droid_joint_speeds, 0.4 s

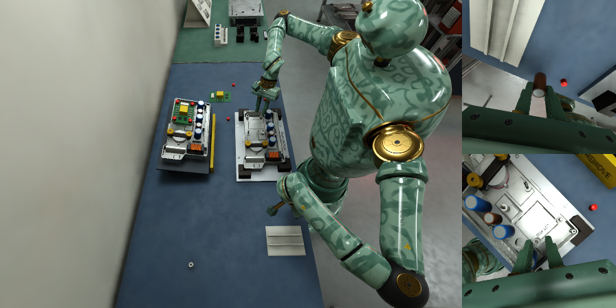R joints 94 56 -94 136 -128 82 0, 377 -149 98, 15 27 -95, 85 -52 -1, 24. L joints 69 76 -73 135 130 -111 -71, 279 294 70, -29 -8 -95, 26 -97 0, 23. Torso joints 307. Base. Camera 504 557 819, 1 -55 -84, -100 0 -1

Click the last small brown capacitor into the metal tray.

[0.22, 0.10, 0.05, -0.50, 0.19, 0.38, -0.06, 0.70, 0.57, -0.25, 0.09, 0.04, 0.80, -0.43, 0.77, 0.88, 0.000, 0.000, 0.000, 0.000]
